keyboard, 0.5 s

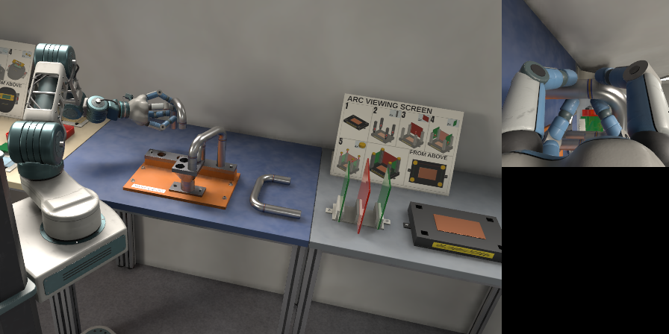R -222 673 1516, 89 12 43, 41 -60 -68, 33, tips 0 -28 156, 31 0 156, 0 24 156, -27 0 155. Base. Camera 1695, 5 50 86, 100 -9 0

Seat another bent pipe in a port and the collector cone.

> x15 middle 1 0 0 ring -1 0 0 B -96 0 0.0
